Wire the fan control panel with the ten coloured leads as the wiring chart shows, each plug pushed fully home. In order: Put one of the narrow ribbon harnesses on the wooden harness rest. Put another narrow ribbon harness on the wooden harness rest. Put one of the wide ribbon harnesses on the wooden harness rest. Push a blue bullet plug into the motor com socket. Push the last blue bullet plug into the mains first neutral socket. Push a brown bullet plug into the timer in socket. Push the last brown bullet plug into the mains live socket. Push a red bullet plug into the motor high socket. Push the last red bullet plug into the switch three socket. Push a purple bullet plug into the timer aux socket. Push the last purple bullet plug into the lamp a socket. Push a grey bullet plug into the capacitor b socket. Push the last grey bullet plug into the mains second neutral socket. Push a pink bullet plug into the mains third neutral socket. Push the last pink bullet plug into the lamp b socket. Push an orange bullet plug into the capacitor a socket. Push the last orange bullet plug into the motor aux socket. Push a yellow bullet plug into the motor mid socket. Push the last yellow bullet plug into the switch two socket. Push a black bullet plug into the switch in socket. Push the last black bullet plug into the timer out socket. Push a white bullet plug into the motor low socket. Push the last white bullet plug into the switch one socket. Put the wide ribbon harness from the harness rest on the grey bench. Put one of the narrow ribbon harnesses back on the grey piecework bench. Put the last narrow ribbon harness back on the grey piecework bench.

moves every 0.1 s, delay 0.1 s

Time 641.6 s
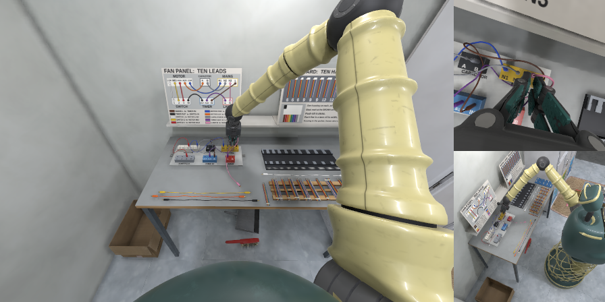C541 R511637434501595532600500497008e570499351 E482540

R500516499
R500510499
R499507499
R499507499
R499508499
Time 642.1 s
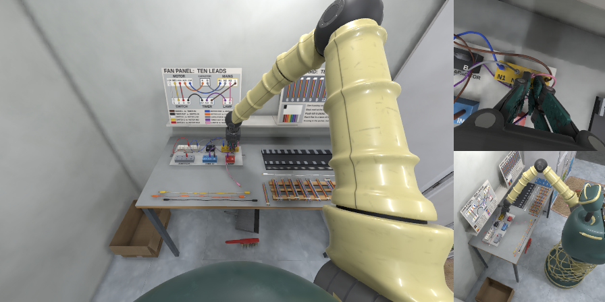C541 R511644434500594533600500497008e566502354 E482540

R499509499
R499509499
R500507499
hold
hold
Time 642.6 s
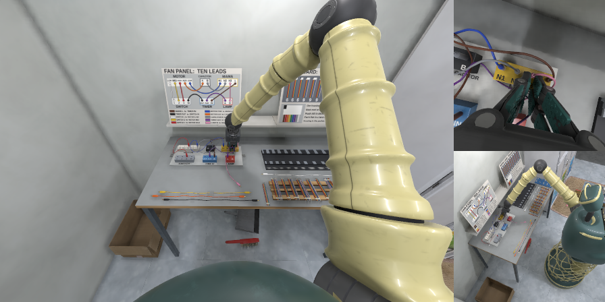C541 R511646434501594534600500497008e563502355 E482540

hold
hold
R500505499
R500503499498500500515
R500501499498500500509
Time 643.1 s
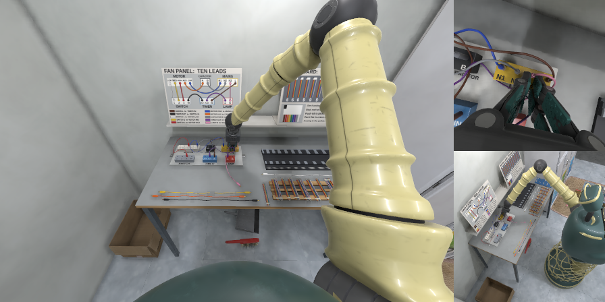C541 R511645434501594534600500497008e563502354 E482540

hold
R499498500
hold
hold
hold
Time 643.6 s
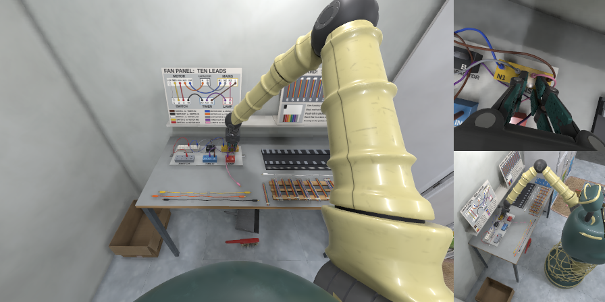C541 R511646434501595533600500497017e564502354 E482540

hold
hold
R500493497e506497497
R500485494e509492493
R501473490e512484487
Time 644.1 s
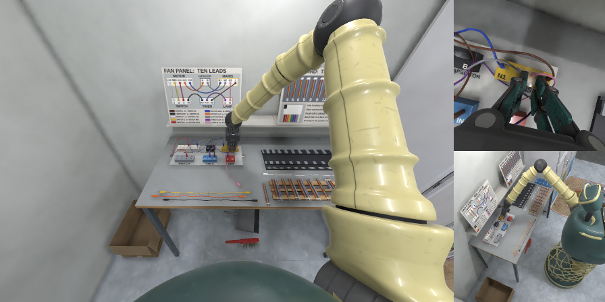C541 R511644433501595533600500497017e565502354 E482540

R500463486e515479481
R499454486e519476477
R499449486499500499500e521477475
R500448486498499499500e524480476
R501453484495498498500e525486479
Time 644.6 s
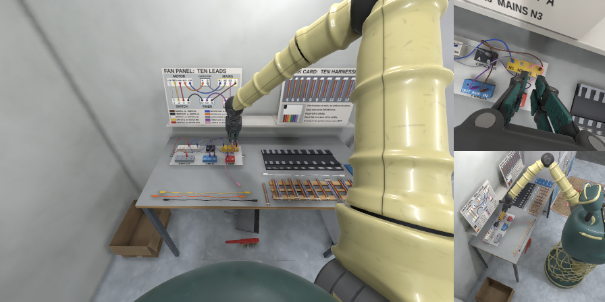C541 R511621426501595532600500498017e574490343 E482540

R503469479489497496500e523498491
R502487474482494494500
R503504471476492493500
R503513468473491491523
R503516465471490490500e493526525
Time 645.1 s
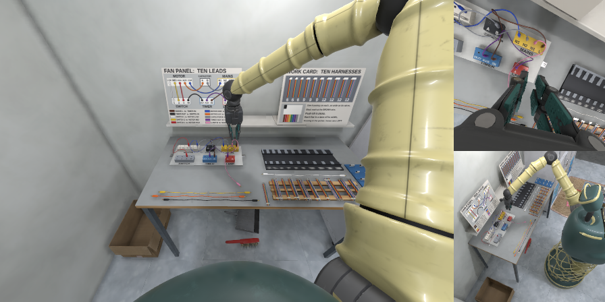C541 R512612411510600499599491512019e583493342 E482540

R503517465471490490500
R504519466470490491500
R503519465470490491500
R501519466471490490500e474530527
R501520466471490490500e471534528
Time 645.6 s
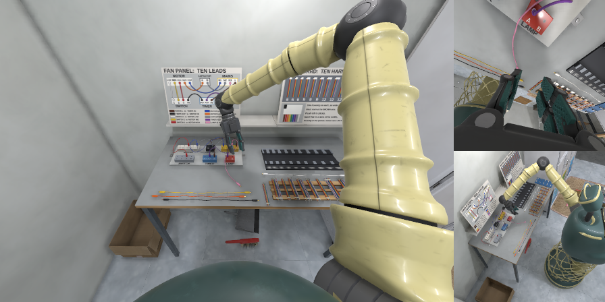C541 R514621392530583453592487537040e574506356 E482540

R501522467470490490500e469536527
R501524467471490490500e467539526
R501528470473491491500e468541524
R500530474477492492500e470541521
R501528482484494494500e478535516
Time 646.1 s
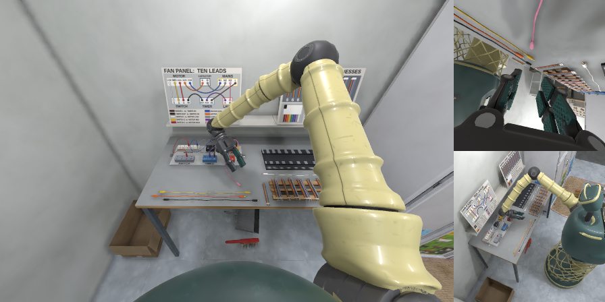C541 R515633377550549428583496555040e561522366 E482540

R501523489490497497500
R500514495
R499507498
R499502499500499500500
hold
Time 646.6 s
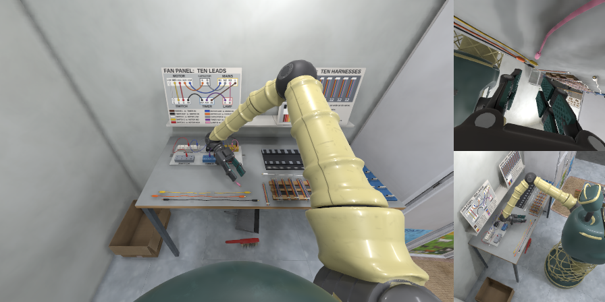C541 R514642373555537425581500559040e555534372 E482540

R500500500
hold
R500500500500500500480
R500503500
R501507499
R502514499500498500500
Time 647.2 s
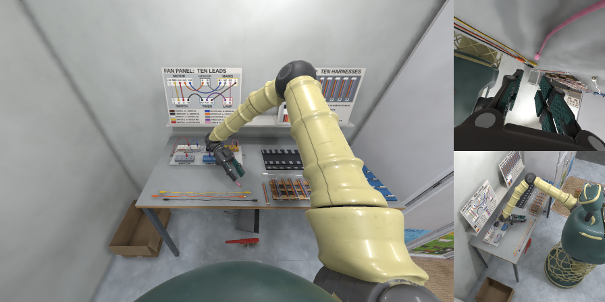C541 R515642373555537425580500560024e554534372 E482540

R502520498501497500500
R500519498
R499514499e499512504
R500508500500500500500e501509503
R501505500
